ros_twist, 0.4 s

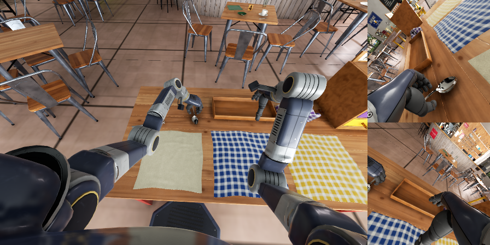R 551 -211 222, 0 0 -100, 100 0 0, 96, tips 15 -12 123, 21 106 124, 4 106 125, -13 107 122, -28 104 102. L 638 61 23, 6 2 -100, -31 95 0, 30, tips 15 -24 124, 21 -70 126, 4 -69 125, -12 -69 121, -28 -71 109. Base. Head 12 54. Camera 106 14 661, 57 12 -81, 20 -98 0

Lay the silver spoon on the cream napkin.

right_twist: {linear: {x: 0.000, y: 0.000, z: 0.000}, angular: {x: 0.00, y: 0.00, z: 0.00}}
right_gripper: {position: 0.096}
right_thumb: {thumb_x: 0.000, thumb_y: 0.000, thumb_z: 0.000}
right_index: {index_x: 0.000, index_y: 0.000, index_z: 0.000}
right_middle: {middle_x: 0.000, middle_y: 0.000, middle_z: 0.000}
right_ring: {ring_x: 0.000, ring_y: 0.000, ring_z: 0.000}
right_little: {little_x: 0.000, little_y: 0.000, little_z: 0.000}
left_twist: {linear: {x: 0.002, y: -0.002, z: -0.015}, angular: {x: 0.00, y: 0.00, z: 0.00}}
left_gripper: {position: 0.030}
left_thumb: {thumb_x: 0.000, thumb_y: 0.000, thumb_z: 0.000}
left_index: {index_x: 0.000, index_y: 0.000, index_z: 0.000}
left_middle: {middle_x: 0.000, middle_y: 0.000, middle_z: 0.000}
left_ring: {ring_x: 0.000, ring_y: 0.000, ring_z: 0.000}
left_little: {little_x: 0.000, little_y: 0.000, little_z: 0.000}
cmd_vel: {linear: {x: 0.000, y: 0.000}, angular: {z: 0.000}}
head: {pan: 0.00, tilt: 0.00}
